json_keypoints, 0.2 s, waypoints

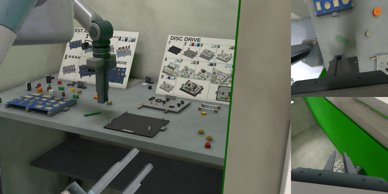R 220 -214 170, 81 36 46, 59 -43 -69, 30. L 291 437 85, 0 0 -100, 74 68 0, 17. Base. Camera 23 -802 512, 32 89 -31, 94 -33 1
{"right": {"points": [123.1, -258.0, 114.2, 205.5, -203.6, 186.9, 234.9, -225.1, 152.4]}, "left": {"points": [291.2, 437.2, 204.8, 304.6, 449.8, 84.8, 277.7, 425.1, 84.8]}, "base": [0.0, 0.0, 0.000]}

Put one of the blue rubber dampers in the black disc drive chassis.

{"right": {"points": [123.5, -258.1, 113.5, 205.3, -203.7, 186.9, 235.0, -225.2, 152.6]}, "left": {"points": [312.0, 345.7, 194.8, 319.2, 352.3, 74.8, 304.4, 338.5, 74.8]}, "base": [0.3, -0.6, 0.000]}
